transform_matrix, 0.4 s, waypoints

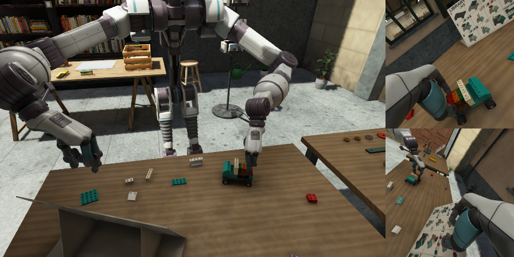R 766 -428 319, 0 0 -100, 52 86 0, 26, tips 22 26 153, 22 90 155, 9 54 92. L 651 163 83, 1 0 -100, -91 41 -1, 15, tips 22 -34 153, 23 -82 155, 9 -56 78. Base. Camera 1313 -267 723, -83 23 -52, 27 96 -1
right matrix: -0.857 0.515 0.000 0.766 0.515 0.857 -0.004 -0.428 -0.002 -0.003 -1.000 0.319; gripper: 0.026; thumb: 0.022 0.026 0.153; index: 0.022 0.090 0.155; middle: 0.009 0.054 0.092
left matrix: -0.405 -0.914 0.009 0.651 -0.914 0.405 -0.003 0.163 -0.001 -0.010 -1.000 0.083; gripper: 0.015; thumb: 0.022 -0.034 0.153; index: 0.023 -0.082 0.155; middle: 0.009 -0.056 0.078
base: 0.000 0.000 0.000

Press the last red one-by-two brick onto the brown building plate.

right matrix: -0.857 0.515 -0.001 0.766 0.515 0.857 -0.003 -0.428 -0.001 -0.003 -1.000 0.318; gripper: 0.025
left matrix: -0.405 -0.914 0.010 0.651 -0.914 0.405 -0.003 0.163 -0.001 -0.010 -1.000 0.083; gripper: 0.018; thumb: 0.022 -0.031 0.153; index: 0.022 -0.085 0.155
